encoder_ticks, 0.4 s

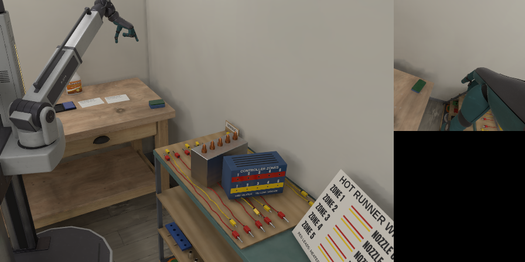R joints -62 117 249 -32 -96 52, 469 590 1278, 0 0 -100, 100 0 0, 65, tips 15 -10 122, 16 103 119, 6 37 87, -9 32 79, -18 32 71. Torso joints 646. Base. Camera 464 -1575 1884, 16 86 -48, 98 -18 1
1348,3383,249,1683,952,2638,65,15,-10,122,16,103,119,6,37,87,-9,32,79,-18,32,71,646,0,0,2048

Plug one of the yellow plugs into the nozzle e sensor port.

1348,3384,249,1682,952,2637,65,15,-10,122,16,103,119,7,37,86,-9,32,78,-18,32,71,646,8,28,2024
